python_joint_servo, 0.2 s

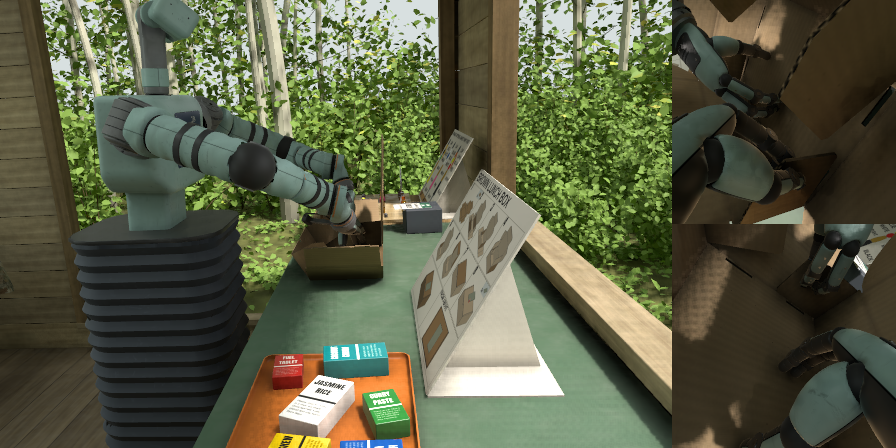R joints 70 39 -88 88 81 -34 13, 480 -21 14, 1 1 -100, 44 90 1, 66, tips 12 -1 104, 18 75 105, 3 81 105. L joints 51 48 -60 101 75 -58 -18, 496 120 49, 40 16 -90, -10 99 14, 0, tips 12 -35 104, 17 -44 104, 2 -44 105. Torso joints 311. Base. Camera 556 -1359 434, -8 97 -24, 100 7 -6
right.servo_j([1.227, 0.673, -1.529, 1.531, 1.414, -0.599, 0.235])
right.gripper.move(0.066)
right.move_thumb(0.012, -0.001, 0.104)
right.move_index(0.018, 0.075, 0.105)
right.move_middle(0.003, 0.081, 0.105)
left.servo_j([0.889, 0.846, -1.039, 1.760, 1.308, -1.012, -0.318])
left.gripper.move(0.000)
left.move_thumb(0.012, -0.035, 0.104)
left.move_index(0.017, -0.044, 0.104)
left.move_middle(0.002, -0.044, 0.105)
torso.move(0.311)
base.move(0.000, 0.000, 0.000)

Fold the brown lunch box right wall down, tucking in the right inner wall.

right.servo_j([1.219, 0.759, -1.478, 1.702, 1.219, -0.666, 0.533])
right.gripper.move(0.052)
right.move_thumb(0.013, 0.006, 0.104)
right.move_index(0.018, 0.070, 0.105)
right.move_middle(0.003, 0.070, 0.105)
left.servo_j([0.888, 0.844, -1.042, 1.750, 1.310, -1.013, -0.321])
left.move_thumb(0.021, -0.073, 0.078)
left.move_index(0.016, -0.021, 0.091)
left.move_middle(0.005, -0.033, 0.099)
